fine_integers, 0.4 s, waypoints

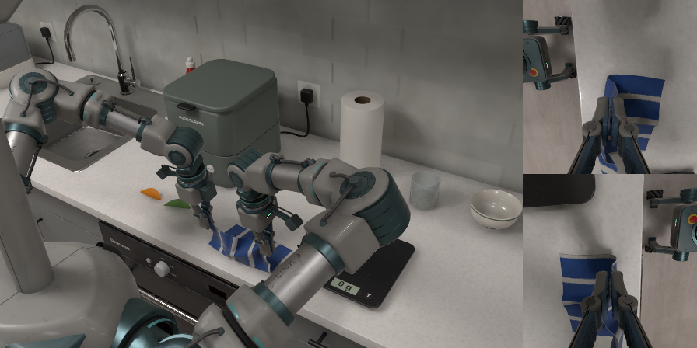R 449 -63 86, 10 -5 -99, -99 3 -10, 2. L 450 109 87, 11 -2 -99, 99 -3 11, 1. Base. Camera -233 -583 888, 65 49 -58, 56 -82 -7
44921,-6315,8565,-21553,22247,-1589,155,45022,10938,8717,21873,21280,931,141,0,0,0

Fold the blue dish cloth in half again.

47957,-6472,7272,-22783,23921,1581,29,49043,10692,7471,23410,22358,-2248,0,4,0,0
